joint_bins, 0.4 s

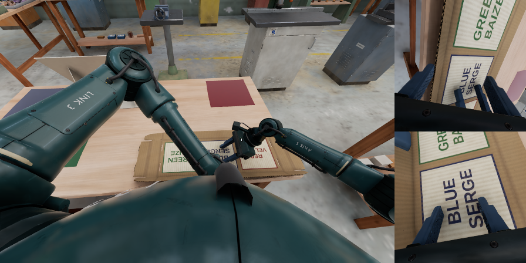R joints 47 33 -70 85 -89 61 -67, 427 -44 18, -14 62 -77, 97 22 1, 58. L joints 87 -1 -126 118 48 -88 55, 330 15 64, 54 14 -83, 81 19 56, 83. Torso joints 481. Base. Head 10 52. Camera 100 13 562, 61 11 -79, 17 -98 0

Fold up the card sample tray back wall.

128 128 128 128 128 128 128 138 131 133 129 126 128 133 122 185 128 128 128 128 128 128
